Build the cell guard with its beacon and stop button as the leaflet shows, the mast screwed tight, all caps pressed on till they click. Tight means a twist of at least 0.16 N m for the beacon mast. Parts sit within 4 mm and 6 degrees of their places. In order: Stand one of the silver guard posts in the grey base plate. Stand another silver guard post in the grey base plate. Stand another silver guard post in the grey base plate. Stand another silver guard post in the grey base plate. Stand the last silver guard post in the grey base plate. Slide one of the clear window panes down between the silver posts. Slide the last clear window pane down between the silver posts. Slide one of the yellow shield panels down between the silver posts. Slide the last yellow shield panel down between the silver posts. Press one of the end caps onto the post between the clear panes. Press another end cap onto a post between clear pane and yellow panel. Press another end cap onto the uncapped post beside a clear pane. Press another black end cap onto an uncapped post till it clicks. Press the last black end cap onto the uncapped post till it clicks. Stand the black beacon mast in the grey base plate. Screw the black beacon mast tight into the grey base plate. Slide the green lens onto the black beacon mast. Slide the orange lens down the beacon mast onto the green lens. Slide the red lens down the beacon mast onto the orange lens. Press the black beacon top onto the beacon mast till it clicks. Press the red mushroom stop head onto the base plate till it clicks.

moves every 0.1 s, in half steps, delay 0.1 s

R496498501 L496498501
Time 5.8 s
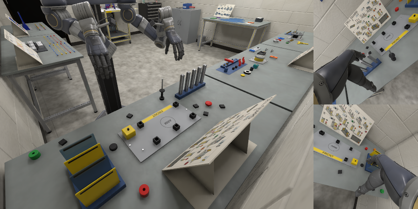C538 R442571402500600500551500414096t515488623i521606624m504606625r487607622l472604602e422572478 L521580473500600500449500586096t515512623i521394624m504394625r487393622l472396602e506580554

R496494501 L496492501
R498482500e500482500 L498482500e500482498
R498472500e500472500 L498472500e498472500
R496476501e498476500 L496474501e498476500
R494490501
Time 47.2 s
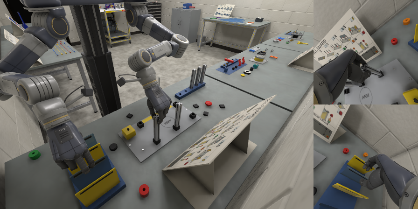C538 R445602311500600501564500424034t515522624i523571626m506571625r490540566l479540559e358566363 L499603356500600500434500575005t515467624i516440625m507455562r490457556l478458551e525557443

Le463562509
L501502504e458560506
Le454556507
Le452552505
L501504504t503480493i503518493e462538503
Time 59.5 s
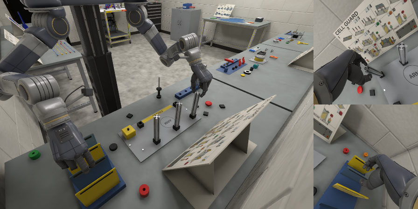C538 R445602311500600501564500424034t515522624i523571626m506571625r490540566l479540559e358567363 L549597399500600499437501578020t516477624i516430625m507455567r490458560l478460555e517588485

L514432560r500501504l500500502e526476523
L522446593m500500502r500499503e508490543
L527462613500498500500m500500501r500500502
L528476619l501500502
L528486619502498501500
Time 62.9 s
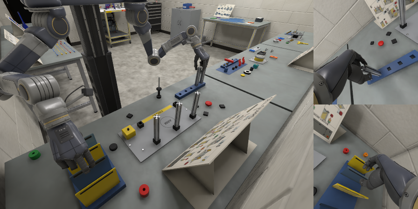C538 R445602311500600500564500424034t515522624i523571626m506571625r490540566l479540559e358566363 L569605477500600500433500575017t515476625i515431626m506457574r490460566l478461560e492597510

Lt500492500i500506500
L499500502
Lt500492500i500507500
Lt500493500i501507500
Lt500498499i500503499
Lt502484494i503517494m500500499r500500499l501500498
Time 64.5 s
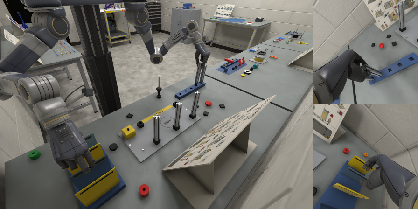C538 R446602311500600500564500424034t515522624i523571626m506571625r490540566l479540559e358566363 L568597476500600501434499575003t515465624i515439625m507456566r491460558l479461553e497595512

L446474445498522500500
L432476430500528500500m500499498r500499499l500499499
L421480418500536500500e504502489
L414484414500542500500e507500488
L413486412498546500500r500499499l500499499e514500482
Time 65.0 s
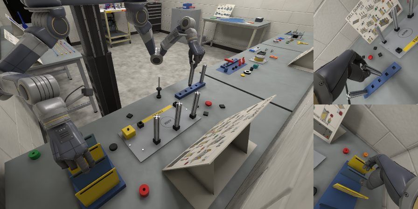C538 R445602311500600500564500424034t515522624i523571626m506571625r490540566l479540559e358566363 L551591458500600500456500590004t515465624i515438625m507455563r490458557l478459551e498595510

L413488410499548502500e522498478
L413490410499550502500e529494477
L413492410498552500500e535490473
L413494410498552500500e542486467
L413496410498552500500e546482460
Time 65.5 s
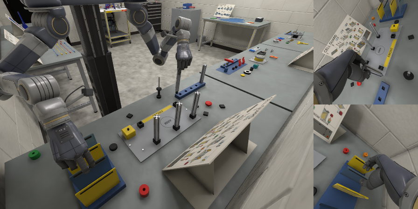C538 R445602311500600500564501423034t515522624i523571626m506571625r490540566l479540559e358566363 L527588432500600500502500600000t515463623i516442624m507455563r490458556l478458551e504594504

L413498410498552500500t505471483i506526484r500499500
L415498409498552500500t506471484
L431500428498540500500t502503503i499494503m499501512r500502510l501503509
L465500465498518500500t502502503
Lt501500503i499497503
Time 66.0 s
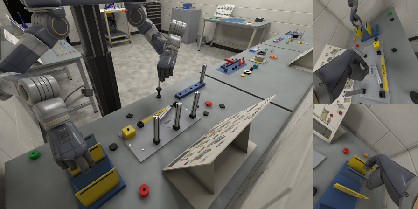C538 R445602311500600501564501424034t515522624i523571626m506571625r490540566l479540559e358566363 L505588410500600501544500590000t514457623i517446624m506457569r490459561l479460555e517588490

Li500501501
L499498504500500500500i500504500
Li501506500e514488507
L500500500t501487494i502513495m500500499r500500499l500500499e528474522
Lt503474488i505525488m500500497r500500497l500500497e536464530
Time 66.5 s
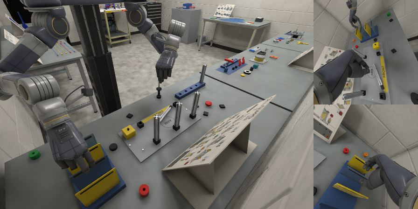C538 R445602311500600501564500423034t515522624i523571626m506571625r490540566l479540559e358566363 L505588410500600501544500590000t515458625i516446626m506456575r490459566l479461559e518587489

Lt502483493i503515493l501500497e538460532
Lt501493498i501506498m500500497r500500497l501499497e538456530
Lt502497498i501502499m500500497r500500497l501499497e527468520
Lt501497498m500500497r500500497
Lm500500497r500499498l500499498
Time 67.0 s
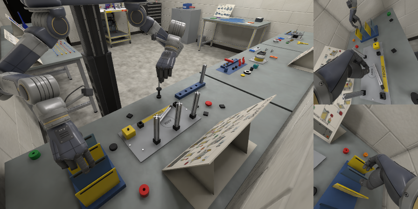C538 R445602311500600501564501423034t515522624i523571626m506571625r490540566l479540559e358566363 L505588410500600501544499590000t514457624i517446625m506456570r490459561l479460555e528577497

Li500503499l500499500
hold
Lt501497499r500500501
Lt501500500i500498501m500500502
Lt500514502i500484503m500500516l500501500
Lt499533504i501466503m499487541r500500502l500501501
Lt501542502i505461500m499456552r500502503l501501503
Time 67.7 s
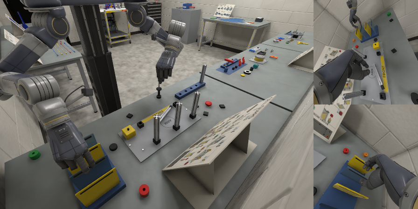C538 R445602311500600501564500424034t515522624i523571626m506571625r490540566l479540559e358566363 L505588410500600500544500590004t515465625i517436628m506458579r490459561l479460554e528577497

Lt501538497i505467496m501445537r500502504l501502503
Lt501526495i506480495l500501503
Lt500514496i503490497m501480501
Lm500488500r499499501
Lt500501500l500500501
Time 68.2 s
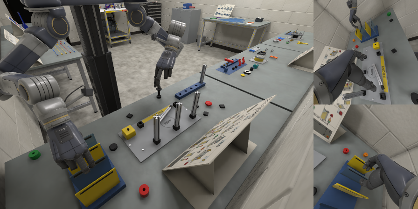C538 R445602311500600501564500424034t515522624i523571626m506571625r490540566l479540559e358566363 L505588410500600500544500590096t515512623i523396625m506400625r491461565l479461558e528577497

Li500499500r500499501
hold
Lt500498501i500502501m500501500
L499496496500494498500t500490502i500510501m500510500
L501490487500486498500t500487501i500514501m500512500
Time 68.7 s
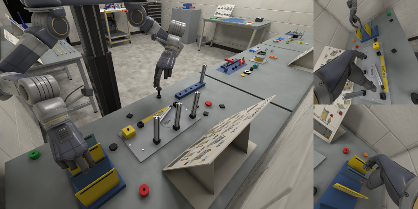C538 R445602311500600501564500424034t515522624i523571626m506571625r490540566l479540559e358566363 L505588410500600500543500590096t515511623i524395625m506395625r490460566l479461559e528577497

L502502481501474496500t500487501i500512500m500512500
L501522477502464493500t500490500i500510500m500512500
L501536477502456491500t500489500i500511500m500512500
L501540479502450489500t500489500i500511500m500512500
L500540484504448489500t500490500i500511500m500512500e487516479
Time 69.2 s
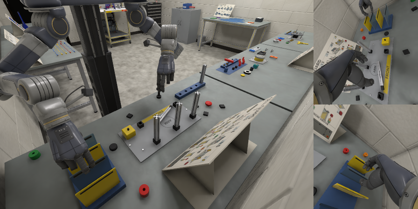C538 R445602311500600501564501423034t515522624i523571626m506571625r490540566l479540559e358566363 L506593404505600503513496599060t515491625i523417626m506416625r490460566l479461559e527578493

L499538486502448489500t500491500i500505500m500505500e487514472
L501538487502446489500t500498500i500504500m500504500
L501538487502446489500t500497500
L499540488504446489500t500497499i500504499m500504499
L500542490504446489500t500499500i500501500m500501500
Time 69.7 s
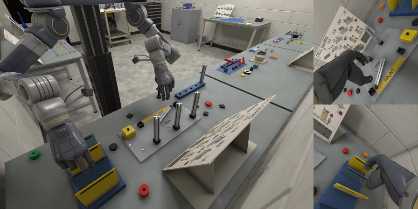C538 R445602311500600501564501423034t515522624i523571626m506571625r490540566l479540559e358566363 L507604400511599510462495592042t515482625i523426626m506425625r490460566l479461559e522584485

L500542492504448489500t500499500
L501542494502450489500e479508454
L501540496502454491500
L501538496502460493500
L501536498502466493500
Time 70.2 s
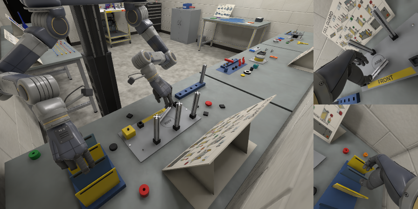C538 R445602311500600500564500424034t515522624i523571626m506571625r490540566l479540559e358566363 L507616398513597519424498565040t515481625i523426626m506426625r490460566l479461559e516587473

L502534500501472494500
L500530500501482496500
L498526500
L500518502500498500500
hold
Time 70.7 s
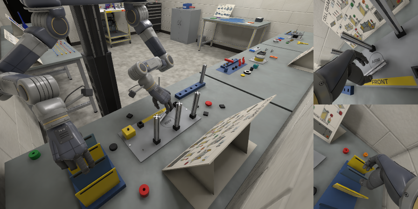C538 R445602311500600501564500424034t515522624i523571626m506571625r490540566l479540559e358566363 L507624397513596523413500550040t515481625i523426626m506426625r490460566l479461559e511590468

hold
hold
L500500502
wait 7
L503512503t500499500i500501500m500501500
L505526503t500489498i500506499m500505499r500500499l500499499
L502534501t500496500i500504500m500503500r499500500l500499500e498504509
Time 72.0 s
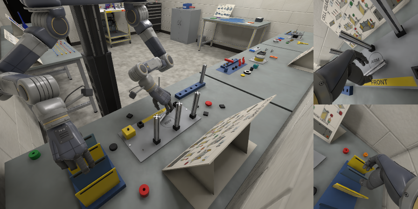C538 R445602311500600501564500424034t515522624i523571626m506571625r490540566l479540559e358566363 L507626397513597523413500550039t515480625i523426626m506426625r490460566l479461559e510590469

L500534502t501489498i500506499m500505499r500500499e498504509
L500530502498500500500t502479494i499511498m500511497r500500497l501500498e496504509
L499524502t500503500i500499500m500500501r500500501l501501501
Lt499511502m500496501
L499508504t499513503i501495501m500495502r500500502
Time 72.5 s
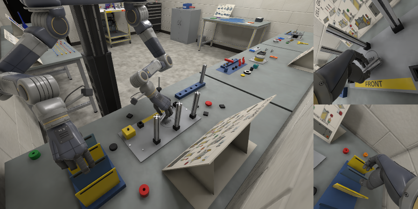C538 R445602311500600501564500424034t515522624i523571626m506571625r490540566l479540559e358566363 L508634397513597522413500550017t515466622i523434625m506434624r490460564l479461558e509591471

L502500501t500505501m500498500
Li500499500
Lt500499500
Lt500499500
Lt500495500i500504500m500504500
L500500502t500494500i500505500m500505500
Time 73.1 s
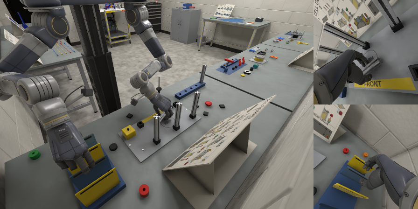C538 R445602311500600501564500424034t515522624i523571626m506571625r490540566l479540559e358566363 L508635397513597522413500550032t515477625i524430625m506430625r490460566l479461560e509592472

L502502501t500495500i500505500m500505500
Lt500495500i500505500m500505500
L500500502t500496500i500505500m500505500
Lt500496500i500505500m500505500
Lt500499500i500501500m500501500
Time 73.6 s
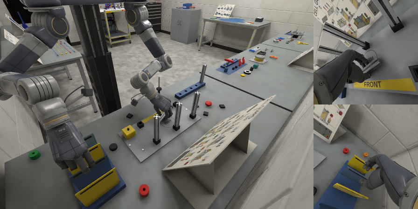C538 R445602311500600501564500424034t515522624i523571626m506571625r490540566l479540559e358566363 L508635397513597522413500550018t515470625i524438626m506437626r490460566l479461560e509592472

Lt501484495i499506498m500507497r500500499l500499498
Lt503470487i498513495m499513493r500500497l500500497
Lt505460480i497519492m499519490
L500496502t505463481r500500497l501500497
L500484502i496520492m499520490r500500497
L500470502r500500497l501499497
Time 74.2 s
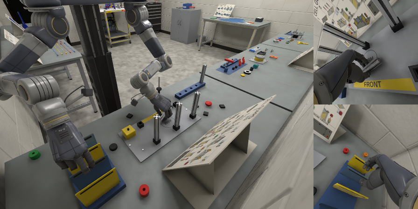C538 R445602311500600501564500424034t515522624i523571626m506571625r490540566l479540559e358566363 L508635397513597522413500550013t515466624i524439625m507438625r490460563l479461557e509592471

L500464502r500500497
L499462504
L501460506493502506500r500499497l500500498
L506460507486504512500
L509462512479504517500e506506544
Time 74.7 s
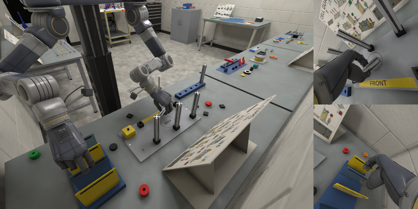C538 R445602311500600501564501424034t515522624i523571626m506571625r490540566l479540559e358566363 L508626397511597520414500550013t515466624i522438625m507438625r490460559l479460553e510591471

L510464518476506520500r499499499l500499499e500510560
L513464521473506523500e486516571
L516464523469506526500e474520578
L519466526466508529500i498521491m498521489r500499499l500499499e458522584
L520468530464508529500e440522582
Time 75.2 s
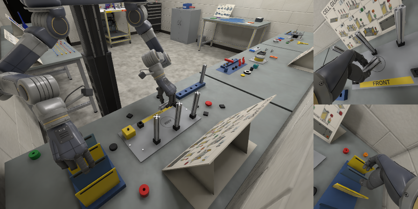C538 R445602311500600501564500424034t515522624i523571626m506571625r490540566l479540559e358566363 L511616400491600496417495556013t515466624i522438625m507438625r490459557l479459552e508594488

L522470534462508532500e406528564
L525472535461508534500t505463481i498519492r500499499e395528542
L527474535460508532500
L529476536460508532500
L530480538459510535500t507463481i495516493m494522488
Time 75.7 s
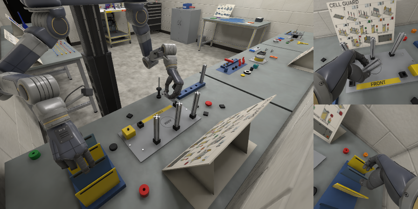C538 R445602311500600501564500424034t515522624i523571626m506571625r490540566l479540559e358566363 L515608407461585464424493565013t514467624i526440625m511438625r490457556l478458551e485601504

L530484540459510535500
L530484540460508532500
L528486541462508532500t508463481i497519492m498521489e486504485
L526490539466508529500e492506473
L525494535469508526500e504504481
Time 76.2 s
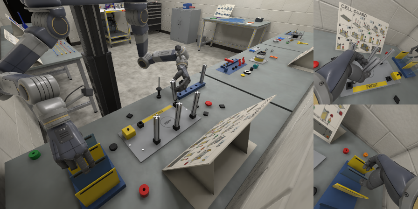C538 R445602311500600500564500424034t515522624i523571626m506571625r490540566l479540559e358566363 L523602416436550442432496573013t515467624i523439625m507439625r490457556l478458551e477602505

L524500533476506520500e512502491
L522506532483504514500e514500497
L514514523490502509500e507500496
L505518513e502502493
L501512504e500502492
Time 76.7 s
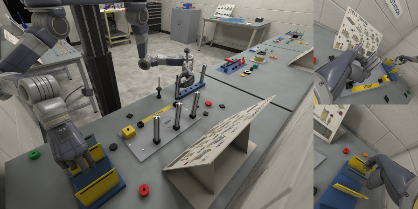C538 R446602311500600501564501424034t515522624i523571626m506571625r490540566l479540559e358566363 L529602424426526438435500576013t516467624i523439625m509439625r490457556l478458551e478602502

L500504502e501500494
L499502502e501500494
Le499502494
hold
hold
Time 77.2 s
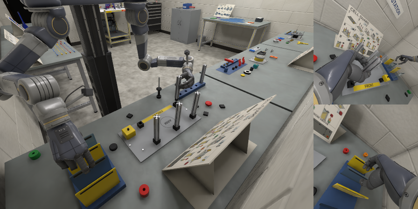C538 R445602311500600501564500424034t515522624i523571626m506571625r490540566l479540559e358566363 L529604425426526438435500576013t516467624i523439625m509439625r490457556l478458551e478603500

hold
L498502500500496500500i498518492m496521488
L496506499500492498500
L494508499498490499500t507463481m498520489e467506465
L494508499498490499500t505463481i496518493m502517492
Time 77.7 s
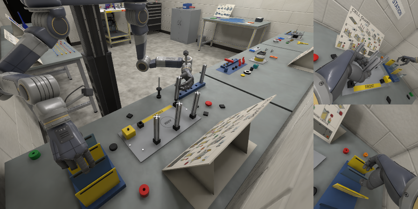C538 R445602311500600500564500424034t515522624i523571626m506571625r490540566l479540559e358566363 L529605424429526435432501574013t517467624i525439625m503440624r490457556l478458551e475603498

L496510501m503514494
L501510504500498500500
L500510502t501463482i497520492m500517492
L499510502
L499510502t500464482i497521491m502516491
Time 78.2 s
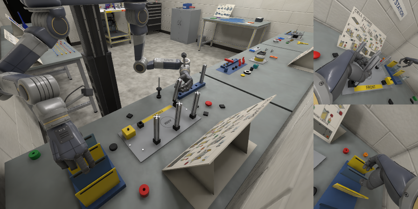C538 R445602311500600501564500424034t515522624i523571626m506571625r490540566l479540559e358566363 L529608424432526432430501571013t519466624i524438626m502440625r490457556l478458551e471604493

L499510502
L499514502
L500518502t497464482
L500498502
Lt499464481m500517491
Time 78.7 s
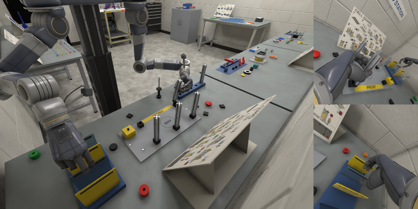C538 R445602311500600501564500423034t515522624i523571626m506571625r490540566l479540559e358566363 L529609424432525431430502571012t522466624i525437625m505440624r490457556l478458551e471604493

hold
hold
hold
hold
L498492500
L498484500
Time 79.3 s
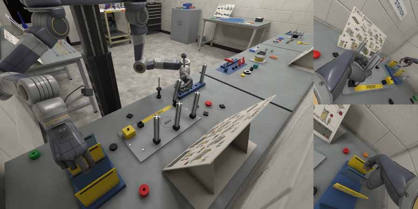C538 R445602311500600501564500423034t515522624i523571626m506571625r490540566l479540559e358566363 L529609424432526432430501571012t520466624i524437625m504440624r490457556l478458551e470604492

L499478502
L499480502
L500488502
hold
hold
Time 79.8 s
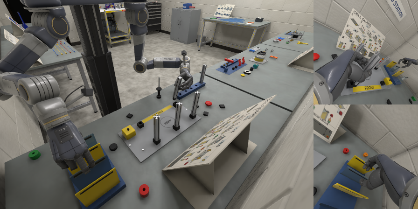C538 R445602311500600501564500424034t515522624i523571626m506571625r490540566l479540559e358566363 L529605424432526432430501571012t520466624i524437625m504440624r490457556l478458551e471604493

L499500502
hold
hold
L499500502494500493500
L499500502487500489500
L499500504487500487500
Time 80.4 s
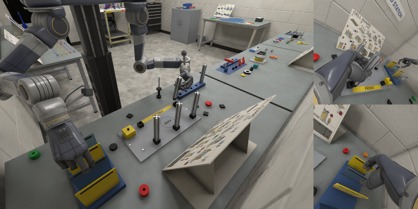C538 R445602311500600501564500424034t515522624i523571626m506571625r490540566l479540559e358566363 L529605424432526431430504571012t520466624i524437625m504440624r490457556l478458551e470604492

L499498504487500487500t502463481i496521492
L499500502492500492500
hold
hold
L500500502
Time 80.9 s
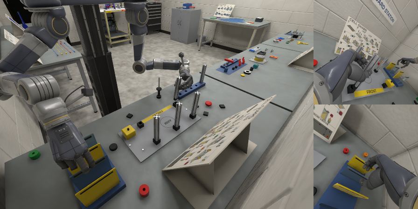C538 R445602311500600501564500424034t515522624i523571626m506571625r490540566l479540559e358566363 L529605424434526429431516570012t522465624i522436626m504441624r490457556l478458551e469604491

hold
hold
L499500502484504494500t499464481i499523491m501516492
L499502504472506488500
L501504504482504492500
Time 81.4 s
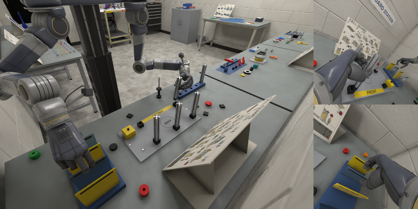C538 R445602311500600501564500424034t515522624i523571626m506571625r490540566l479540559e358566363 L529605424434523429432521570012t522465624i523436626m504441624r490457556l478458551e470604492

L500502502493502498500
hold
hold
hold
hold
L499500502
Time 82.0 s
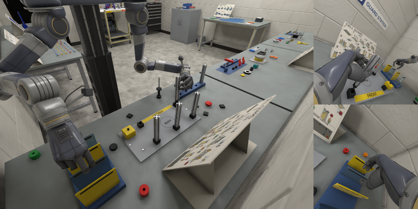C538 R445602311500600501564500424034t515522624i523571626m506571625r490540566l479540559e358566363 L529606424433520428434529569012t522466624i525437626m503440624r490457556l478458551e472604493

L499504504507498504500
L501508504512496507500
L500508502510496506500
L499510502
L499510502
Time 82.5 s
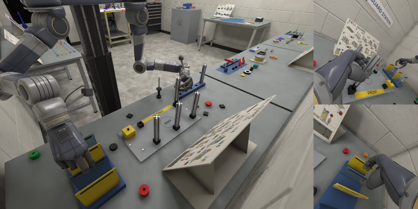C538 R445602311500600501564500424034t515522624i523571626m506571625r490540566l479540559e358566363 L529608424434522428432522570012t522466624i525437626m503440624r490457556l478458551e470604492

L500510502
L500510502
L499510502
L499510502
L499510502
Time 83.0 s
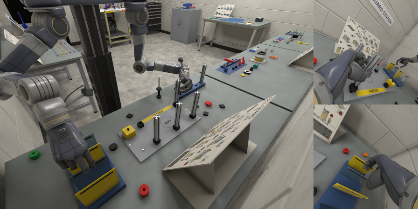C538 R445602311500600501564500424034t515522624i523571626m506571625r490540566l479540559e358566363 L529611424434522428432522570012t522466624i525437626m503440624r490457556l478458551e470604492

L500510502
L500510502
L499510502t498464481
L499510502
L499510502
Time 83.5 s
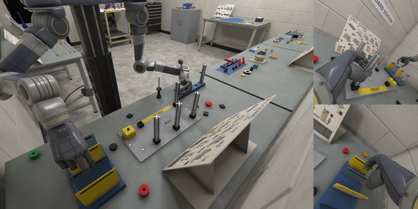C538 R445602311500600501564500424034t515522624i523571626m506571625r490540566l479540559e358566363 L529614424434522428432522570012t521466624i525437626m503440624r490457556l478458551e470604492

hold
hold
L500506500t498470486i496518493m502514493
L500508500t499488496i498507498m501505498
Lt500501500i500499500m499500500
Lt499502500i501498500m499498500
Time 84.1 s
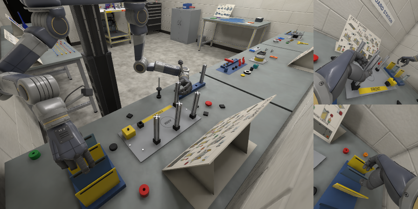C538 R445602311500600501564500424034t515522624i523571626m506571625r490540566l479540559e358566363 L529615425434521428432523569013t523466624i525436626m505440625r490457556l478458551e471604492

Lt498503500i500498500m499497500
L500500502t499503500i500497500m499496500
L507496511t496510500i499492499m500492500r500501502l500501501
L515492521t495508500i499495499m502493500r500502506l500502505
L521492526t495505500r500501504l500501504
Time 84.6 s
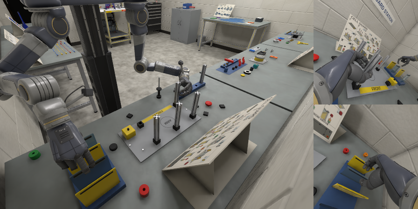C538 R445602311500600501564501424034t515522624i523571626m506571625r490540566l479540559e358566363 L530615425434522428432522570025t521472624i525431626m503434625r490458556l478459551e471604493

L521492526i499501500m502498500r500501507l500500504
L520492524t498501500l501501504
L518490522r500501504l501501504
L510474516t499500500m501500500r500500502
L502456510
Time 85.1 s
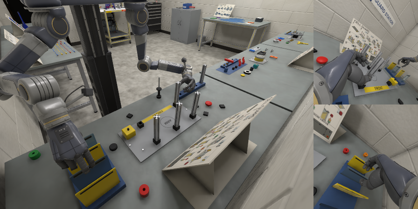C538 R445602311500600501564500424034t515522624i523571626m506571625r490540566l479540559e358566363 L535613431434522428432522570034t516477624i523429625m506429625r490460565l479461558e477603497

L498436509
L499420515
L499412523
L499410531
L499418537
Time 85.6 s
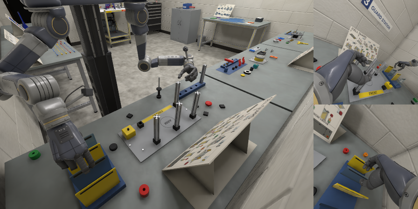C538 R445602311500600501564500424034t515522624i523571626m506571625r490540566l479540559e358566363 L536595435434522428432522570033t515477624i523429625m507429625r490460566l479461559e477603497

L499432539
L499450539
L498466535
L500490527
L500508516
